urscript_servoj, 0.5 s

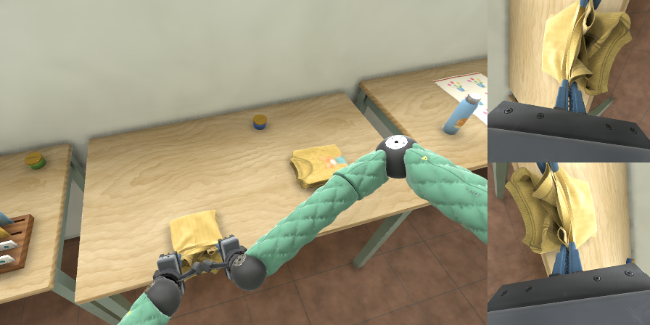R joints 75 10 -107 106 -158 82 25, 691 203 868, 72 11 -69, 70 -12 71, 3. L joints 50 70 -77 120 30 -38 -31, 712 335 870, 66 -27 -70, -70 12 -71, 4. Torso joints 754. Base. Camera 327 299 1725, 58 -28 -77, -44 -90 0
servoj([1.3012, 0.1772, -1.8655, 1.8476, -2.7616, 1.4259, 0.4304]) # right
rq_move(247) # right
servoj([0.8661, 1.2257, -1.3525, 2.0894, 0.5236, -0.6665, -0.5442]) # left
rq_move(246) # left
set_torso([0.754])
set_base([0.000, 0.000, 0.0000])

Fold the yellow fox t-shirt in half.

servoj([1.3828, 0.0651, -2.0603, 1.8314, -2.8698, 1.5323, 0.6250]) # right
rq_move(255) # right
servoj([0.6595, 1.2479, -1.2340, 2.0965, 0.1007, -0.5273, -0.2886]) # left
set_base([0.000, 0.000, -0.0003])
